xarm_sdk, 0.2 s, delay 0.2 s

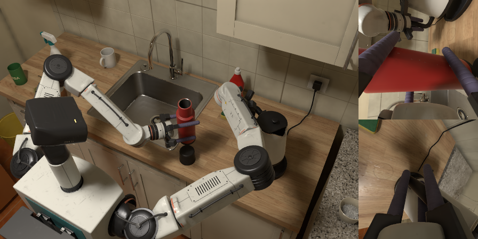R 789 -316 171, 48 -34 -81, 83 -12 55, 35. L 591 -118 217, 74 -65 -13, -35 -22 -91, 103. Camera -250 -617 1328, 56 38 -74, 50 -86 -6
right.set_servo_cartesian([788.9, -315.6, 171.0, 145.9, 13.2, 73.2])
right.set_gripper_position(258)
left.set_servo_cartesian([590.7, -118.3, 216.9, -98.4, -23.1, -128.0])
left.set_gripper_position(753)

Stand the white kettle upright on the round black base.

right.set_servo_cartesian([787.2, -322.4, 141.6, 147.3, 16.4, 73.0])
right.set_gripper_position(191)
left.set_servo_cartesian([619.5, -38.5, 198.3, -96.4, -19.2, -128.3])
left.set_gripper_position(685)
